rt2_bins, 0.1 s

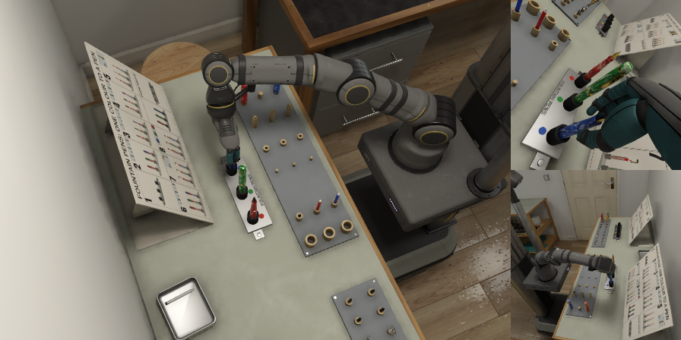R 562 -94 964, 0 -1 -100, 20 98 -1, 21, tips 13 22 104, 18 57 106, 3 56 105. Base. Camera 776 476 2148, -19 -39 -90, -92 38 3

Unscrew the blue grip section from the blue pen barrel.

0 128 128 128 128 128 112 187 128 128 128 128 128 128 128 128 128 128 128 128
